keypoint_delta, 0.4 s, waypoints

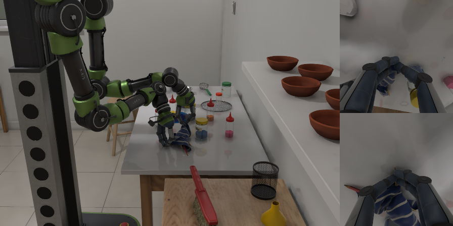R -23 712 1422, 0 100 -1, -62 1 79, 0, tips 0 -7 144, 12 4 144, -12 7 146. L 67 673 1558, 0 100 -9, 98 2 18, 0, tips 0 3 143, 12 -3 145, -12 -6 146. Base. Camera 728, 0 37 93, 100 1 0

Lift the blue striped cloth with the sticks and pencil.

R500503500499500499499500499t500502499i500499500m500498499 L500500500t500493497i500506497m500509496 B500500500
